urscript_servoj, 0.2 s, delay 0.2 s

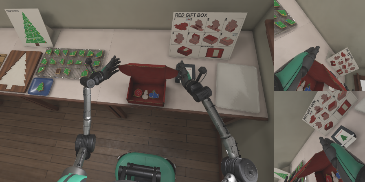R joints 64 47 -48 91 72 -43 107, 673 -127 1053, 33 93 -17, 76 -36 -54, 29, tips 55 104 74, 27 143 97, 4 153 101, -17 145 97, -40 123 85. L joints 49 13 -4 85 47 -71 83, 688 124 1051, 29 -94 -18, -77 -34 54, 30, tips 56 -104 75, 27 -143 97, 4 -153 102, -17 -145 98, -40 -123 85. Torso joints 238. Base. Camera 267 -93 1764, 36 16 -92, 13 -98 -12
servoj([1.1223, 0.8200, -0.8389, 1.5928, 1.2508, -0.7528, 1.8691]) # right
rq_move(177) # right
set_thumb([0.055, 0.104, 0.074]) # right
set_index([0.027, 0.143, 0.097]) # right
set_middle([0.004, 0.153, 0.101]) # right
set_ring([-0.017, 0.145, 0.097]) # right
set_little([-0.040, 0.123, 0.085]) # right
servoj([0.8548, 0.2210, -0.0750, 1.4891, 0.8192, -1.2438, 1.4461]) # left
rq_move(177) # left
set_thumb([0.056, -0.104, 0.075]) # left
set_index([0.027, -0.143, 0.097]) # left
set_middle([0.004, -0.153, 0.102]) # left
set_ring([-0.017, -0.145, 0.098]) # left
set_little([-0.040, -0.123, 0.085]) # left
set_torso([0.238])
set_base([0.000, 0.000, 0.0000])

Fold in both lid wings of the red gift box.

servoj([1.1079, 0.8413, -0.8339, 1.6352, 1.2364, -0.7531, 1.9002]) # right
rq_move(176) # right
set_thumb([0.056, 0.104, 0.074]) # right
set_middle([0.004, 0.154, 0.101]) # right
set_little([-0.040, 0.123, 0.084]) # right
servoj([0.8250, 0.2254, -0.0710, 1.5434, 0.8155, -1.2591, 1.4666]) # left
rq_move(175) # left
set_index([0.027, -0.142, 0.097]) # left
set_base([0.000, 0.000, 0.0001])
